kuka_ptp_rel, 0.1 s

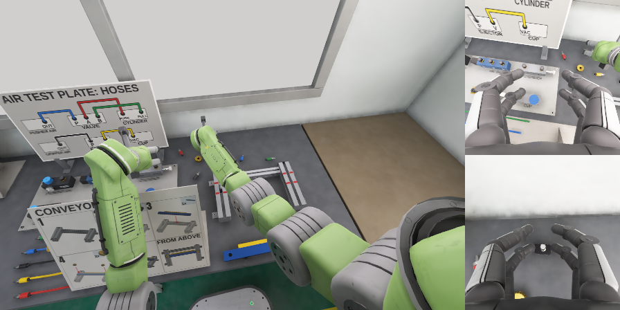R joints -19 39 7 42 144 56 -74, 785 -28 42, 70 -4 -71, -6 -100 0, 28, tips 18 -22 147, 18 22 147, -18 22 147, -18 -22 147. L joints -4 -18 57 98 134 118 -123, 561 188 221, 65 5 -76, 8 -100 0, 60, tips 18 38 146, 18 -38 147, -18 -38 147, -18 38 147. Torso joints 723. Base. Camera 109 -15 744, 61 -13 -78, -20 -98 0

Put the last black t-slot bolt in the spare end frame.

R: PTP_REL {A1 0.01, A2 0.03, A3 -0.07, A4 -0.05, A5 0.01, A6 -0.11, A7 0.07}
R: GRIP(25.7)
R: SET_thumb({thumb_x 0.0, thumb_y 3.0, thumb_z 0.0})
R: SET_index({index_x 0.0, index_y -2.7, index_z 0.0})
R: SET_middle({middle_x 0.0, middle_y -2.7, middle_z 0.0})
R: SET_ring({ring_x 0.0, ring_y 2.7, ring_z 0.0})
L: GRIP(59.4)
